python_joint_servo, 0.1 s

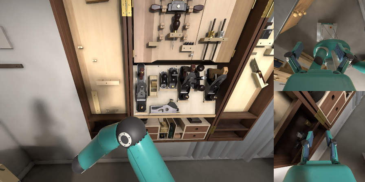R joints -20 38 112 -81 89 0, 495 -274 1011, 22 -88 -43, -86 3 -51, 40. L joints -22 12 72 -19 104 18, 415 197 1230, 0 0 -100, 0 -100 0, 96. Torso joints 530. Camera 125 -67 1540, 63 -66 -42, -73 -69 0
right.servo_j([-0.351, 0.659, 1.954, -1.413, 1.546, -0.007])
right.gripper.move(0.040)
left.servo_j([-0.382, 0.203, 1.250, -0.333, 1.811, 0.323])
left.gripper.move(0.096)
torso.move(0.530)

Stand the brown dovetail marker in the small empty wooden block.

right.servo_j([-0.330, 0.691, 2.092, -1.609, 1.595, -0.022])
